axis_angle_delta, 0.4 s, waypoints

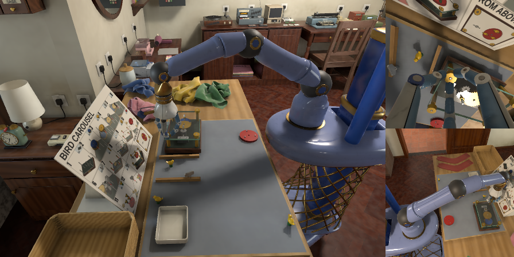R 655 115 98, 0 0 -100, -13 -99 0, 17, tips 0 -16 146, 17 7 146, -13 8 145. Base. Camera 556 849 648, 0 -81 -58, -100 2 -3

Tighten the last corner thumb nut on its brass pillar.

position: 0.2 0.0 0.1; rotation: 0.00 -0.03 -1.00 12.9; gripper: 0.2; thumb: 0.1 1.8 -1.0; index: -2.6 -1.0 -1.6; middle: 1.8 -1.4 -1.2
base: 0.0 0.0 0.0
